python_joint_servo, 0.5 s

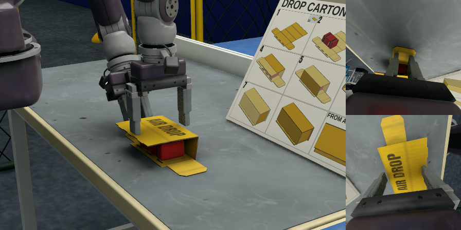R joints -27 38 28 97 1 17 -64, 386 -22 61, -1 0 -100, -100 1 1, 94. L joints 1 26 71 68 65 33 -152, 392 83 19, 1 -50 -86, 100 1 1, 27. Torso joints 773. Base. Camera -74 -965 416, 44 84 -31, 88 -47 -3
right.servo_j([-0.469, 0.659, 0.496, 1.694, 0.017, 0.302, -1.109])
right.gripper.move(0.094)
left.servo_j([0.017, 0.462, 1.231, 1.179, 1.143, 0.585, -2.650])
left.gripper.move(0.027)
torso.move(0.773)
base.move(0.000, 0.000, 0.000)

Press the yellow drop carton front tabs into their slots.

right.servo_j([-0.475, 0.692, 0.511, 1.677, 0.017, 0.265, -1.103])
right.gripper.move(0.086)
left.servo_j([0.015, 0.471, 1.236, 1.169, 1.150, 0.580, -2.656])
left.gripper.move(0.026)
